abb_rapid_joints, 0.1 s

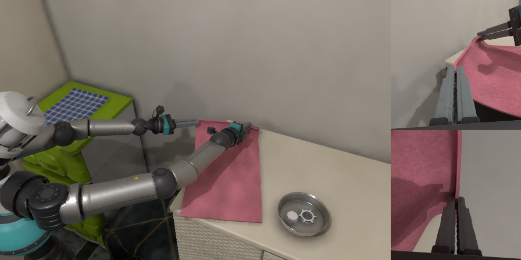R joints 85 52 -95 44 -85 12 -91, 692 -489 52, 93 -14 -35, 35 -4 94, 3. L joints 82 -19 -103 30 -50 -4 -35, 627 -291 54, 67 -73 -16, -74 -67 -1, 2. Torso joints 167. Camera -253 -767 878, 66 36 -65, 45 -89 -4
T_ROB_R: MoveAbsJ [85.1,51.8,-95.2,43.6,-85.4,11.9,-90.7], vmax, fine, tool0;
T_ROB_R: g_MoveTo 2.7;
T_ROB_L: MoveAbsJ [81.9,-19.2,-103.4,30.1,-49.7,-3.5,-35.0], vmax, fine, tool0;
T_ROB_L: g_MoveTo 2.4;
Set_torso [166.8];

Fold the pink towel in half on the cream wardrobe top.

T_ROB_R: MoveAbsJ [83.3,49.3,-93.4,39.9,-83.3,11.1,-93.5], vmax, fine, tool0;
T_ROB_R: g_MoveTo 0.0;
T_ROB_L: MoveAbsJ [77.6,-21.5,-91.3,23.4,-58.4,0.7,-39.7], vmax, fine, tool0;
T_ROB_L: g_MoveTo 0.0;
